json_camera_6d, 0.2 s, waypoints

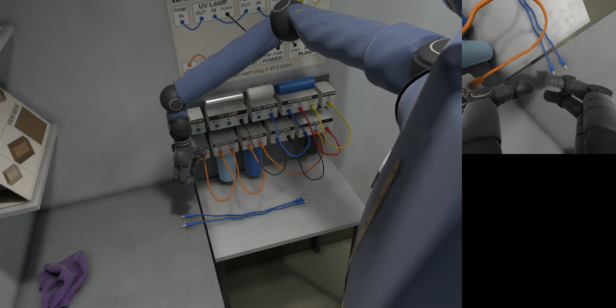R -156 89 1446, 7 73 68, -40 65 -65, 17, tips 0 -20 159, 15 20 160, -15 19 160. Base. Camera 1883, -9 -79 -61
{"arm": {"position": [-0.156, 0.089, 1.446], "rotation": [0.916, 0.227, -0.332, -0.397, 0.647, -0.651], "gripper": 0.017, "thumb": [0.000, -0.020, 0.159], "index": [0.015, 0.020, 0.160], "middle": [-0.015, 0.019, 0.160]}, "base": [0.000, 0.000, 0.000]}

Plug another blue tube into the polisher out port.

{"arm": {"position": [-0.172, 0.135, 1.445], "rotation": [0.994, 0.012, -0.105, -0.084, 0.688, -0.721], "gripper": 0.017, "thumb": [0.000, -0.021, 0.158], "index": [0.015, 0.019, 0.160], "middle": [-0.015, 0.019, 0.160]}, "base": [0.000, 0.000, 0.000]}
